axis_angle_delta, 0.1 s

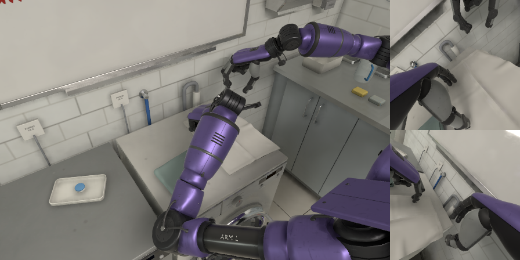R 888 -71 156, 12 8 -99, 81 57 14, 62, tips 26 38 218, 41 126 219, 11 126 219, -17 70 116, -38 68 104. L 757 191 38, -2 0 -100, -100 7 2, 141, tips 26 2 218, 41 -165 220, 11 -166 219, -17 -71 116, -37 -68 104. Camera 60 766 898, 61 -43 -67, -57 -82 1

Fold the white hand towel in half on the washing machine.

right position: 0.0 0.0 0.0; gripper: 6.2; thumb: 0.0 0.0 0.0; index: 0.0 0.1 0.0; middle: 0.0 0.0 0.1; ring: 0.0 0.0 0.0; little: 0.1 0.0 0.0
left position: -0.1 -0.1 -0.3; rotation: 0.37 -0.87 -0.34 0.2; gripper: 14.1; thumb: 0.0 -0.1 0.0; index: 0.0 0.0 0.0; middle: 0.0 0.1 0.0; ring: 0.0 0.0 0.0; little: 0.0 0.0 0.0
